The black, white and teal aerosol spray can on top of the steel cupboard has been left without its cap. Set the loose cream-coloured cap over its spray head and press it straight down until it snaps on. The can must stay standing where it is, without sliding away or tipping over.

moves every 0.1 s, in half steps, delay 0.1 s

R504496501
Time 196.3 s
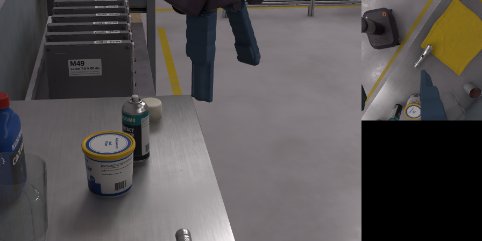C527 R509601467500600500437500422116e560502489

R503498503
R502496507
R501496513
R499496523501498503500
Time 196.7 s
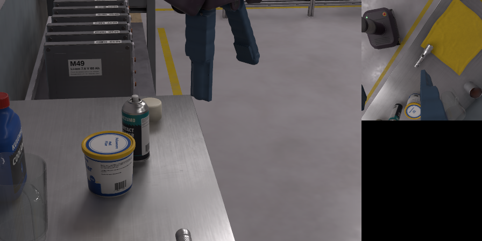C527 R508601468500600500437500423116e559502489

R497498535501496503500
R495498545501496503500
R491498555501496503500
R489496560503496503500
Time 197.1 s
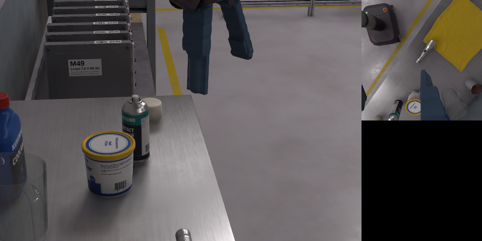C527 R507601476499600500439500421116e560500493

R488496568503496503500
R489498573503496503497
R488500579502496505500
R489502582504494506500
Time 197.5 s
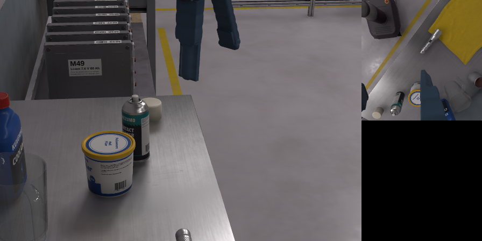C527 R504602491496600502442499419113e559499502

R489504582505494504500
R488504579505496504500
R485504582505496504500
R486504580503494503500
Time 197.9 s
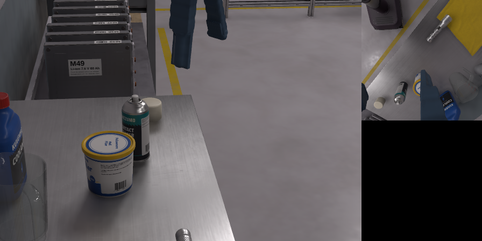C527 R500603509493600503445499417113e558498513

R485508582502494505497
R487512581504496506500
R491512582505496504500
R491512582505494504500
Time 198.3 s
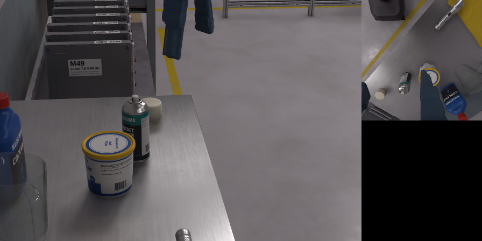C527 R496606527490599505449499414110e557500524

R489512582504494506500
R491512578504494506500
R493512579504496506500
R491514578502496505500
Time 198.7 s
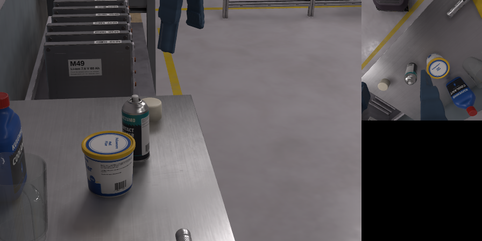C527 R493609544487599506453499412110e556502535

R490516580504494506500
R488516579504494506497
R489518577504494506500
R490522575504496506500
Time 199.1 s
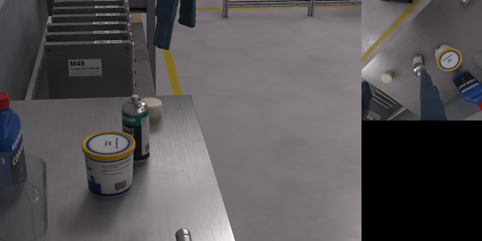C527 R490614562484598506457499410107e554506547

R490528575504496506500
R489530577504494506500
R488532575504494506500
R489532573504496506500
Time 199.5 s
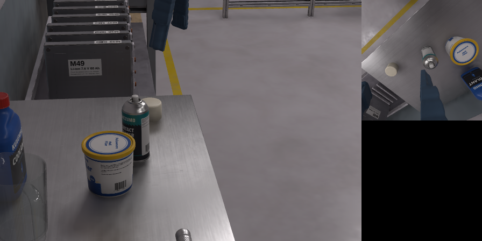C527 R487621578481598507461499408107e552513557

R491538567504498506500
R491542565503500503497
R490544565503500503500
R488548562
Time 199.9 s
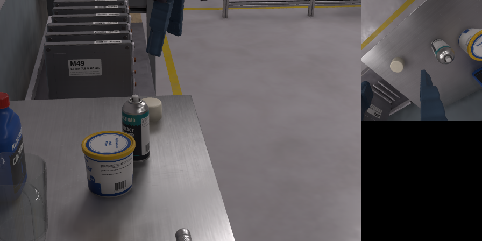C527 R485630593479597508463499407104e550523567

R493554555
R496554554
R499562547
R494562543e485570516
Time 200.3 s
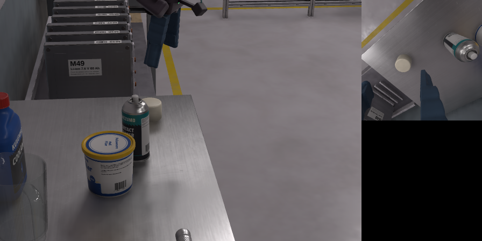C527 R483643606479598508463500407104e546536574

R495564535e485572511
R494562526
R495558519
R497550514501500503497
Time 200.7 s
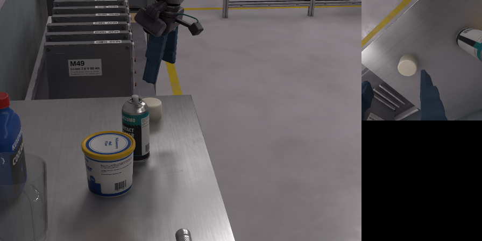C527 R481657613479597508463500407104e542551578

R499542508501500503497
R496530505
R497518501
R501512503
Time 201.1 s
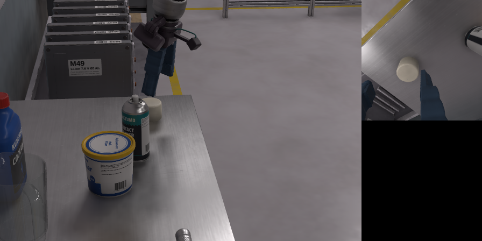C527 R481667615479597508463500407101e540560579

R502506501
hold
hold
hold
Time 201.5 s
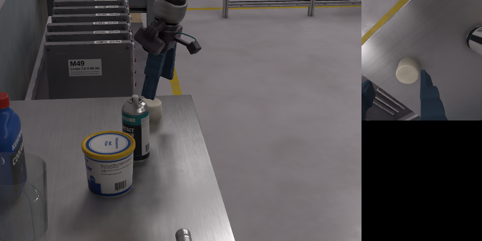C527 R480668615478597508463500407101e540562579

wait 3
R504494501
R504492500
R504494500
hold
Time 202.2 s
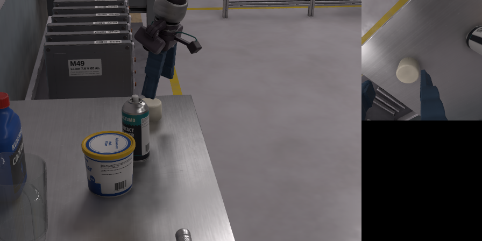C527 R481668615478597509463500407101e541561579

hold
R502500501
R502502501
R499508502
R499512502500500500497
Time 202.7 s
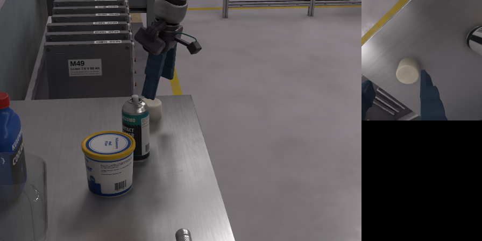C527 R481668615478597508463500407101e540562579

R499520502
R498522499501500503496
R498522499
R499522504
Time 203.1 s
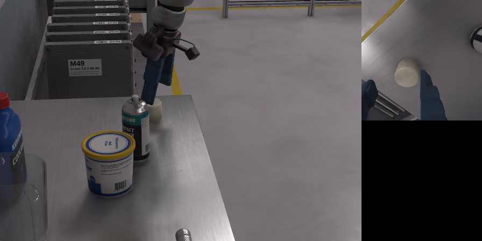C527 R480673616478597509463500407096e539567580

R498526506
R500528506500500500496
R498524506
R496520505
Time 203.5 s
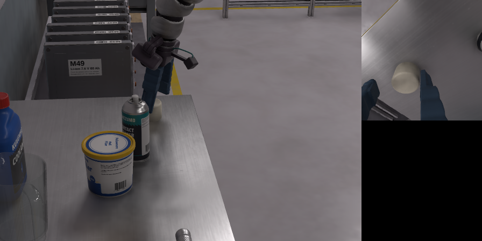C527 R479679617479597509463500407092e538574580

R499522502
R500518504
R502508507e503524499
R502502505501502503497
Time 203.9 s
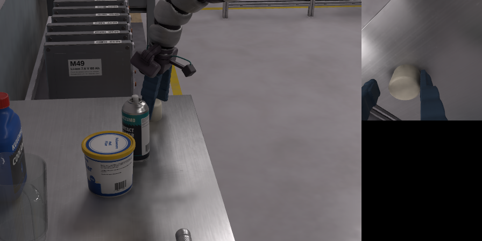C527 R478685617479597508463500407092e538580581

hold
hold
hold
R502496501
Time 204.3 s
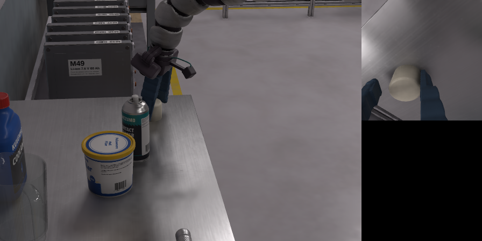C527 R478685618478597509462500407089e538581581

R502496501
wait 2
R503496499500500500488
R504496501
hold
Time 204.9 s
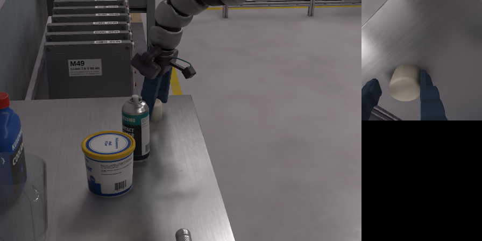C527 R478685618478597509462500407089e538582580

hold
hold
hold
hold
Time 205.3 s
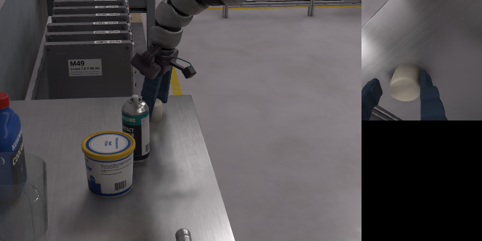C527 R478685619478597509462500407082e538582581

hold
R503496499500500500489
R502496501
R504496501
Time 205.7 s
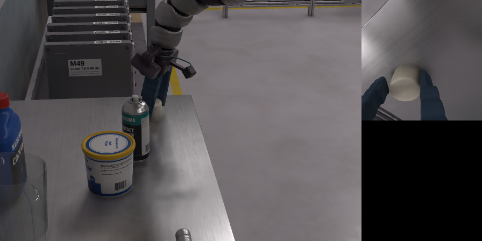C527 R478685618478597509462500407067e538582581

hold
hold
R502496501500500500478
hold
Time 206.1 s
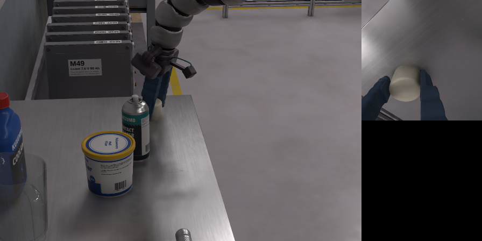C527 R478685619478597509462500407066e538582581

hold
R503496499
hold
hold
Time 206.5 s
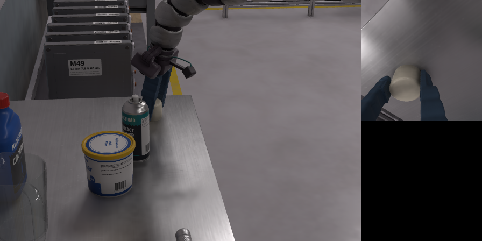C527 R478685619478597509462500407064e538582581

hold
R502492501
R502486501
R503478499
R503468499
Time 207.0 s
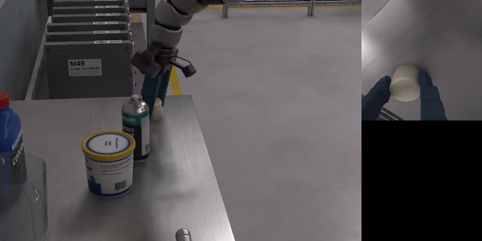C527 R478684619478597509462500407064e538581581

R501456496
R502450494
R504448491
R501442487
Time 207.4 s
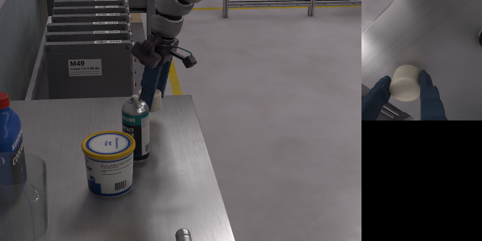C527 R478677618477597509462500407064e539572580

R498436484
R497438480
R497440475
R499444474e499466480
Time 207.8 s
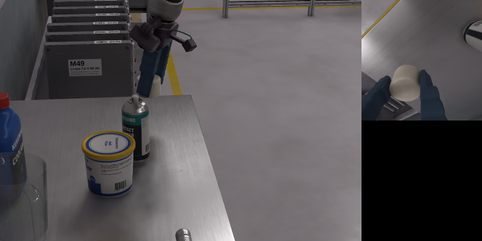C527 R477664614477597510462500407064e539560578

R496444471e498466478
R495442468e498462478
R494444465e496464477
R493450463e496468477
